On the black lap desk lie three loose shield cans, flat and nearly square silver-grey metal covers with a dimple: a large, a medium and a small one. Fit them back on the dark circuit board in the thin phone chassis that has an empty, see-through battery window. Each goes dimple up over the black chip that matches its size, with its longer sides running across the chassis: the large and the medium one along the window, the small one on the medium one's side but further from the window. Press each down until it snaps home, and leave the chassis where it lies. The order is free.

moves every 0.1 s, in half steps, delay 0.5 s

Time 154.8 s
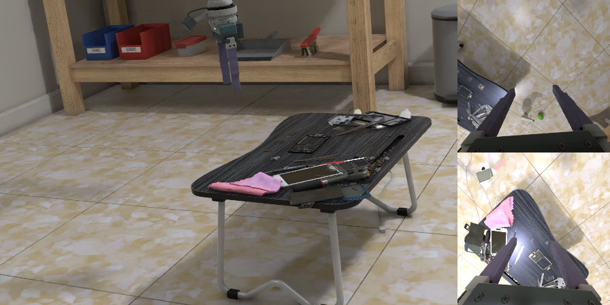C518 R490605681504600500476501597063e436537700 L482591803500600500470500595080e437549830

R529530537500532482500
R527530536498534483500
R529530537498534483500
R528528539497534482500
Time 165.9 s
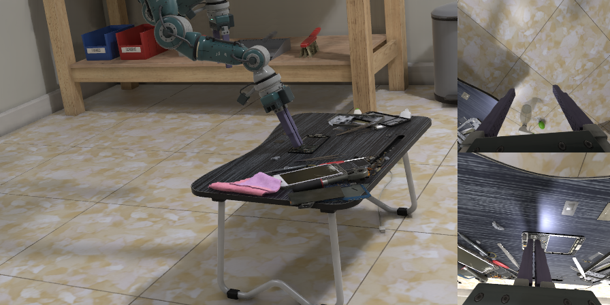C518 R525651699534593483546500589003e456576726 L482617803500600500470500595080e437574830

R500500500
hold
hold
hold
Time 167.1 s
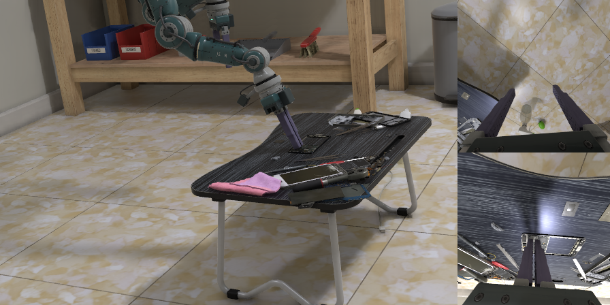C518 R525652699534593483546500589003e456576726 L482617803500600500470500595080e437574830

R489516532
hold
R500500500
hold
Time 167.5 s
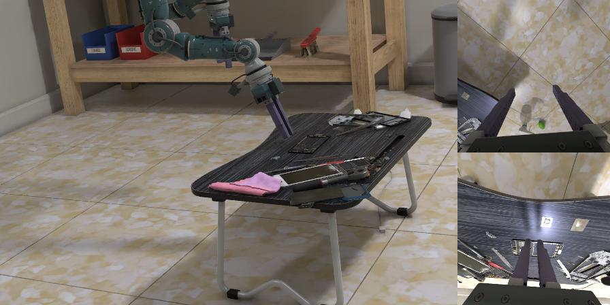C518 R518648715533593482547500588022e446579735 L482617803500600500470500595080e437574830

hold
R497502500
R496504499500498500500
R496506499
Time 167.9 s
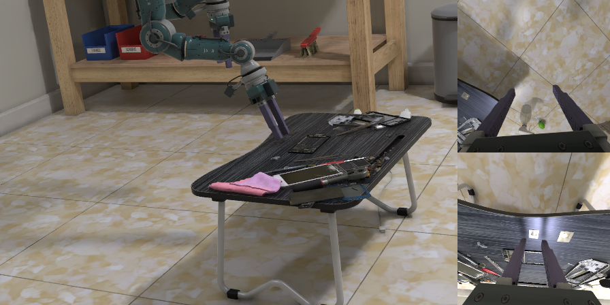C518 R517650719533593482547500588032e445579738 L482617803500600500470500595080e437574830

R496508499501498498500
R494508501
R496508499
R497508500
R500508500
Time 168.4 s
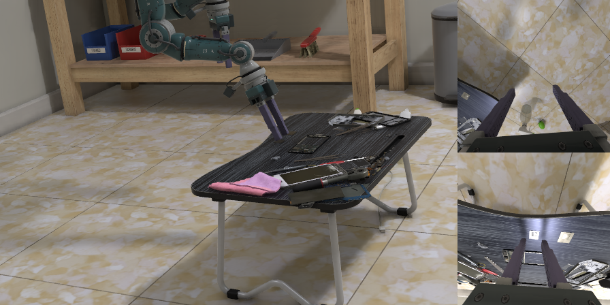C518 R516651719533593482546500589032e444579738 L482617803500600500470500595080e437574830

R500508500
R500508500
R500500500
hold
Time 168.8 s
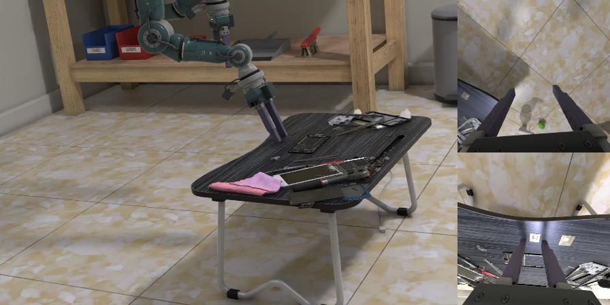C518 R516652719534593483546500589032e444579737 L482617803500600500470500595080e437574830

hold
hold
hold
hold
hold
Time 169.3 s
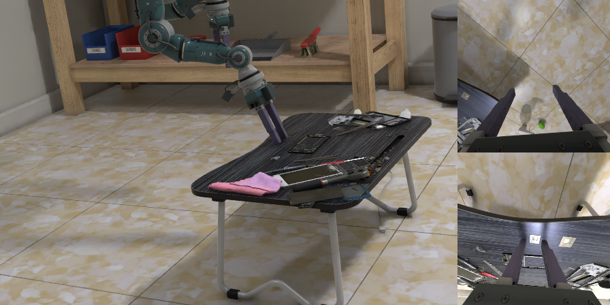C518 R516653719534593483546500589032e444579738 L482617803500600500470500595080e437574830

R500500500500500500486
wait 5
R500500500500500500496
hold
hold
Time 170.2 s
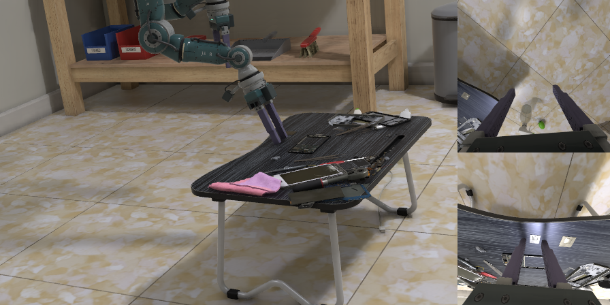C518 R516653719534593483546500589024e444579737 L482617803500600500470500595080e437574830

R513482487
R527468470
R547468443
R560484425499500502500
R554502428
R541514448
R519514474
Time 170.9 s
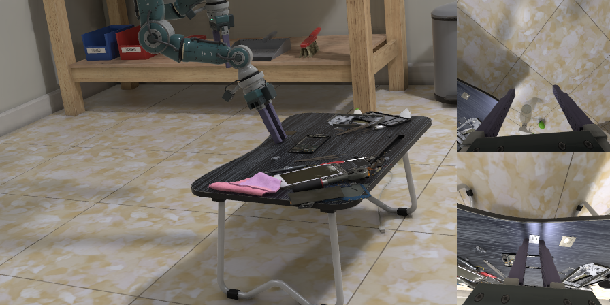C518 R517651717534593483546500589021e445579736 L482617803500600500470500595080e437574830

hold
hold
hold
hold
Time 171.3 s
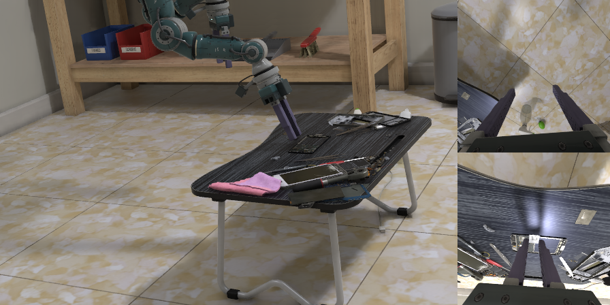C518 R526648706533593483546500589021e454577729 L482617803500600500470500595080e437574830

R502504501
R500508503
R500510503
R500508503
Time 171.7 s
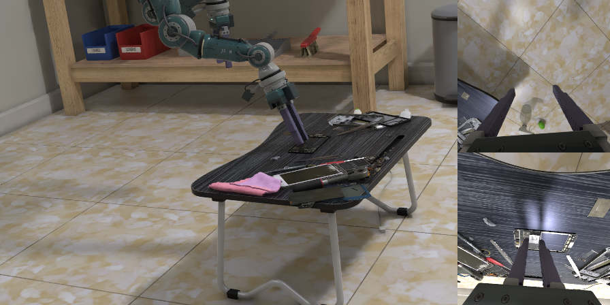C518 R528650702533593483546500589021e458576727 L482617803500600500470500595080e437574830

R502506501
R502504501
R500504500
R500500500
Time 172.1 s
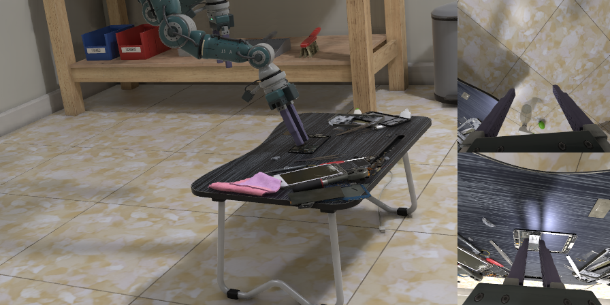C518 R528651703533593483546500589021e459576728 L482617803500600500470500595080e437574830

hold
hold
hold
hold
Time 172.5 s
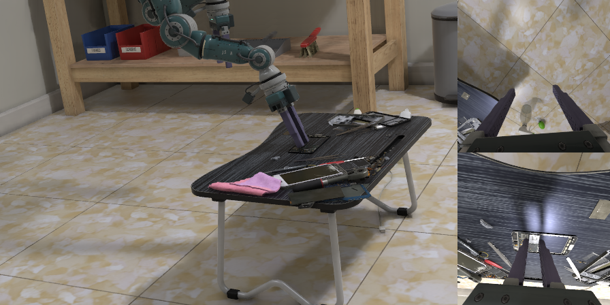C518 R529652703533593482546500589021e459576728 L482617803500600500470500595080e437574830

hold
R499500502
hold
R499500502501502498515
R500500500501502498505
R500500500500500500500
hold
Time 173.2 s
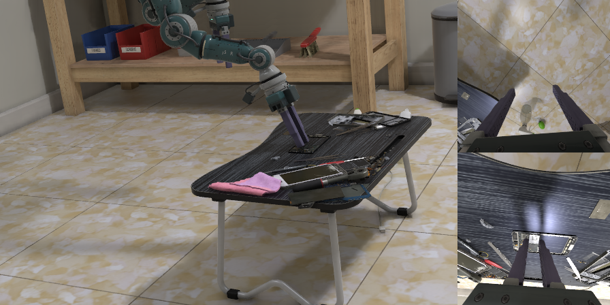C518 R529652703533593483546500589021e459576728 L482617803500600500470500595080e437574830

hold
R500496500
R499490502500500500481
hold
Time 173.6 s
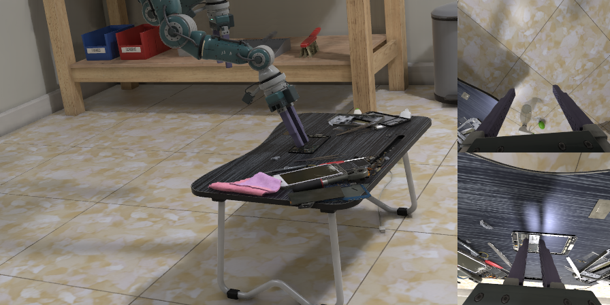C518 R528652703533593483546500589028e459576728 L482617803500600500470500595080e437574830

hold
hold
hold
hold
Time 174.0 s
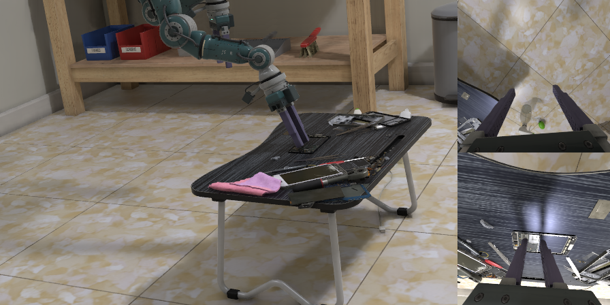C518 R528651703533593483546500589017e459576728 L482617803500600500470500595080e437574830

R500502500
R500504500
R498504499
R500504497
hold
R500504500
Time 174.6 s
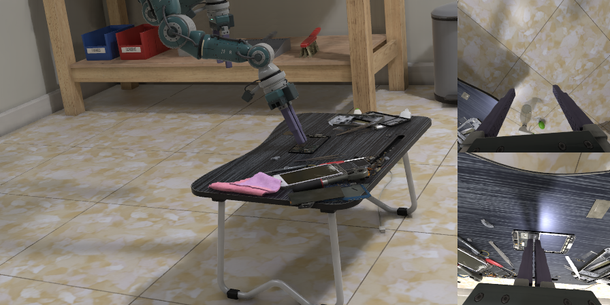C518 R528651703533593483546500589003e458576728 L482617803500600500470500595080e437574830

R502504501
hold
R502504501
R500500500
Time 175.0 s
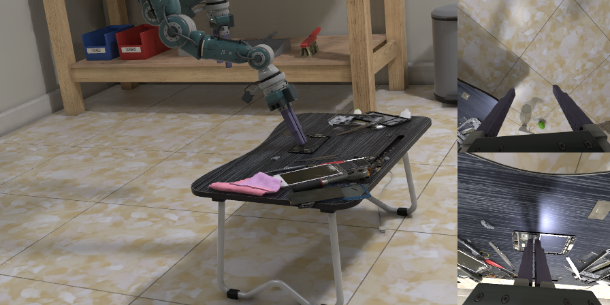C518 R528652703533593483546500589003e458576728 L482617803500600500470500595080e437574830

hold
hold
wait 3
R498490512
R498482524500500500536
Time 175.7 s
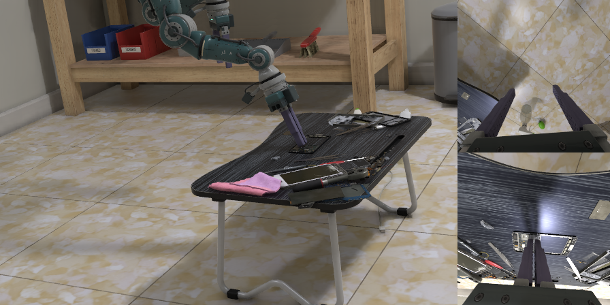C518 R528652703533593483546500589003e459576728 L482617803500600500470500595080e437574830

R493478549
R491480570
R487486588
R485494597
R486504595
R488510586
R493514562
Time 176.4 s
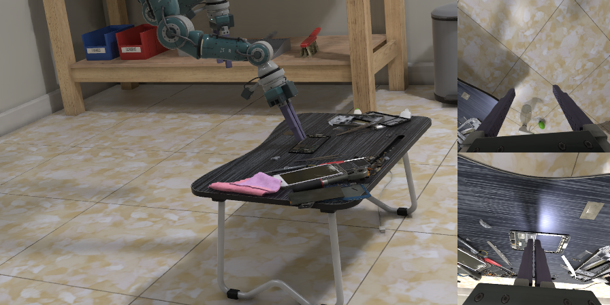C518 R528649709533593483546500589004e455577732 L482617803500600500470500595080e437574830

R495514540
R499510517
hold
hold
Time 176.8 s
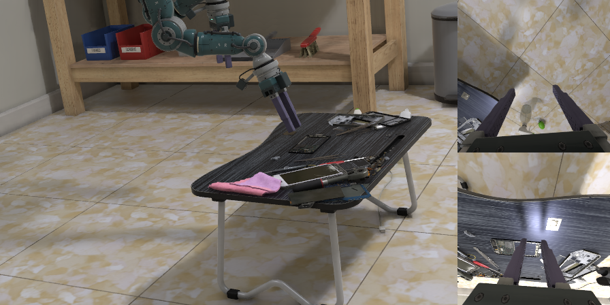C518 R525648727533593483546500589039e451578743 L482617803500600500470500595080e437574830

R500500500
hold
R500502500
R499506502
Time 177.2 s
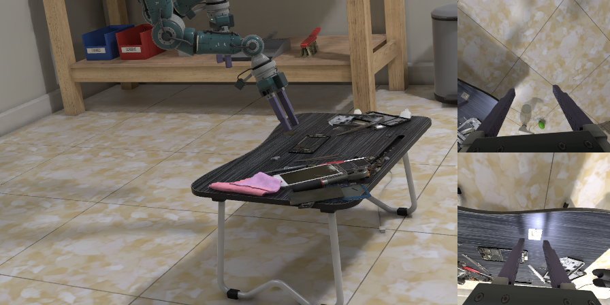C518 R524650734533593482546500589039e451578746 L482617803500600500470500595080e437574830

R497510500501502498500
R497512500
R497512500
R500508500
R503506500
R502508501
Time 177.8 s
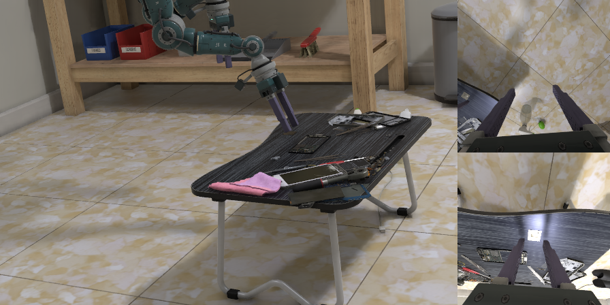C518 R524651734533593483546500589039e451578746 L482617803500600500470500595080e437574830

R500500500
hold
hold
hold
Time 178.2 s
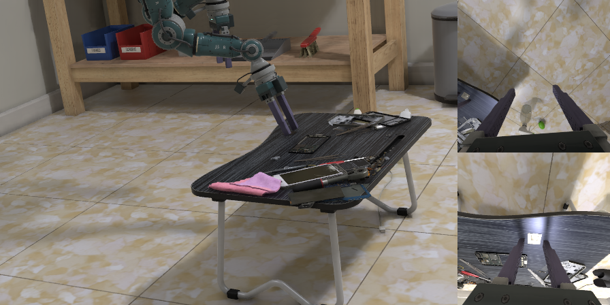C518 R524653734534593483547499588039e451578746 L482617803500600500470500595080e437574830

hold
hold
hold
R499502502
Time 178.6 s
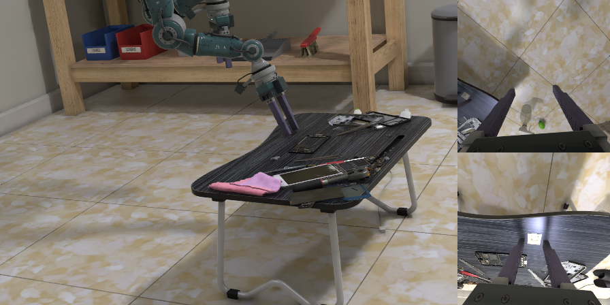C518 R524653734534593483547499588039e451578746 L482617803500600500470500595080e437574830

R499502502500500500486
hold
hold
R500502503
hold
R502502504502500501496
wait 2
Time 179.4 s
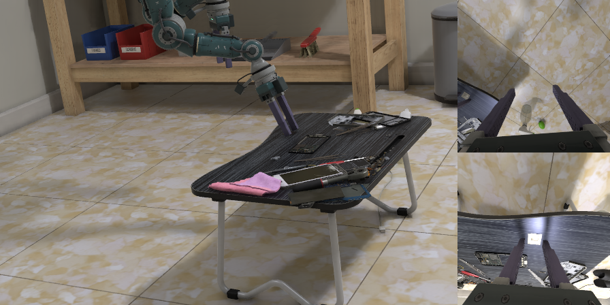C518 R523653734533593482547500588028e451578746 L482617803500600500470500595080e437574830

R502492488
R506480477
R518474444
R526476415497498500500
